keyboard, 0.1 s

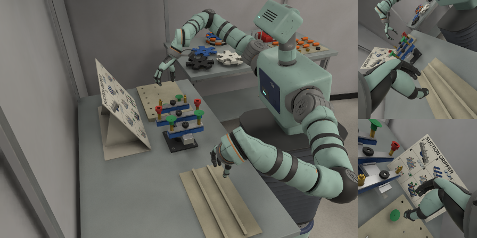R -74 581 1099, 0 100 0, -86 0 -51, 52, tips 13 7 105, 18 72 105, 3 71 105. L 110 611 585, -1 100 0, 31 0 -95, 36, tips 13 -15 104, 18 -64 105, 3 -63 105. Base. Camera 750, -2 58 81, 100 3 0

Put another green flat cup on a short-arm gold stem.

R> a3 f15 w5
